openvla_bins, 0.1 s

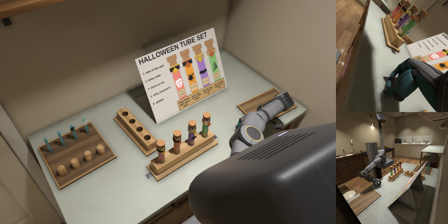R 327 84 1219, -8 67 74, -99 -10 -2, 3, tips 14 27 91, 15 47 92, 6 37 58. Base. Camera 960, 0 -67 -74

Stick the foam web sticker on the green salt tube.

128 128 128 128 128 128 0 128 128 128 128 128 128 128 128 128 128 128 128
